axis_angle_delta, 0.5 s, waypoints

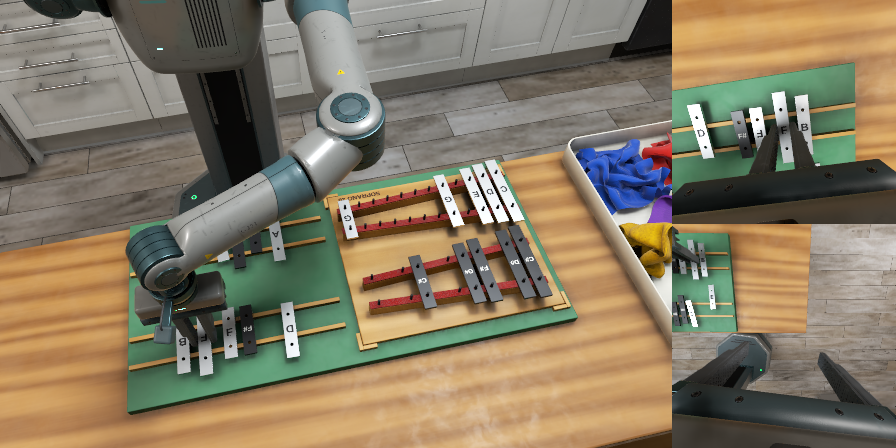R 480 -365 1140, 0 0 -100, 0 -100 0, 128. L 692 24 842, 0 0 -100, 14 -99 0, 21. Base. Camera 1095 259 1727, -57 1 -82, 6 100 -3

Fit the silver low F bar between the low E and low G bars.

right position: 0.0 0.0 0.0
left position: -2.5 5.0 5.3; rotation: -0.75 -0.67 0.03 0.1; gripper: 0.0
base: 0.0 0.0 0.0
